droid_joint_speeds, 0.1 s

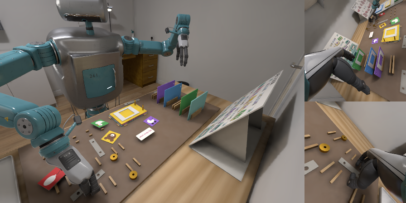R joints 99 54 -94 85 70 -48 31, 660 -320 811, 0 0 -100, 99 15 0, 16, tips 17 25 107, 17 69 107, 6 43 74. L joints 81 66 -27 108 95 -94 -2, 495 327 1030, 0 0 -100, -76 65 0, 96, tips 15 12 123, 21 -106 124, 4 -106 125. Torso joints 174. Base. Camera 934 -351 1230, -59 62 -52, 71 70 4

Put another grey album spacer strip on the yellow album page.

[-0.03, 0.02, 0.00, 0.03, -0.03, 0.02, 0.03, 0.83, 0.000, 0.000, 0.000, 0.000, 0.000, 0.000, 0.000, 0.000, 0.000, 0.00, 0.00, 0.00, 0.00, 0.00, 0.00, 0.00, 0.00, 0.000, 0.000, 0.000, 0.000, 0.000, 0.000, 0.000, 0.000, 0.000, 0.000, 0.000, 0.000, 0.00]
